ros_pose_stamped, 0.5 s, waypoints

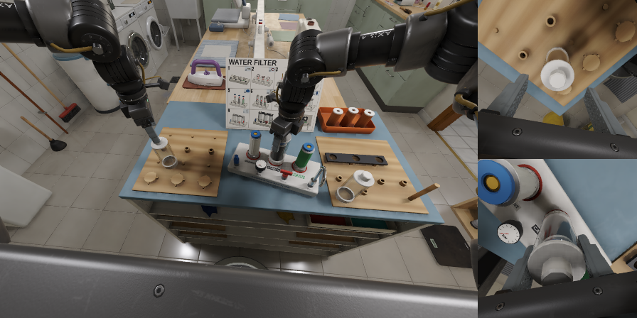R 533 -106 1022, 0 -1 -100, 79 -61 0, 56. L 507 319 1071, 0 0 -100, -87 -50 0, 77. Camera 123 6 1467, 59 5 -80, 9 -100 0
right_pose: {position: {x: 0.5333, y: -0.1061, z: 1.0223}, orientation: {x: 0.898, y: 0.441, z: -0.001, w: 0.002}}
right_gripper: {position: 0.0555}
left_pose: {position: {x: 0.5067, y: 0.3186, z: 1.0713}, orientation: {x: 0.866, y: -0.501, z: 0.001, w: 0.002}}
left_gripper: {position: 0.0767}

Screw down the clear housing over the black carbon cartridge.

right_pose: {position: {x: 0.5351, y: -0.1053, z: 1.0210}, orientation: {x: 0.996, y: -0.085, z: -0.001, w: 0.002}}
right_gripper: {position: 0.0459}
left_pose: {position: {x: 0.5075, y: 0.3188, z: 1.0708}, orientation: {x: 0.866, y: -0.501, z: 0.001, w: 0.002}}
